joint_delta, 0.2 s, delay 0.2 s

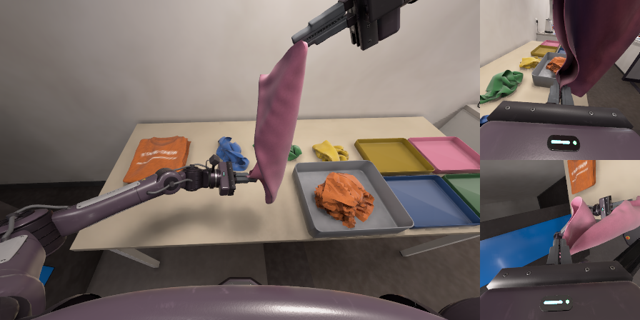R joints 137 58 -102 99 -46 61 2, 459 -100 671, 1 84 -54, -10 -54 -84, 2. L joints 44 46 -73 100 -18 21 46, 475 -45 249, 16 -96 -21, -99 -16 -1, 3. Torso joints 850. Base. Head 0 50. Camera 133 -1 762, 64 0 -77, 0 -100 0

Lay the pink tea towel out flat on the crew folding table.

R514531458536409440538499 L585581491548389480539501 T502 B500500500
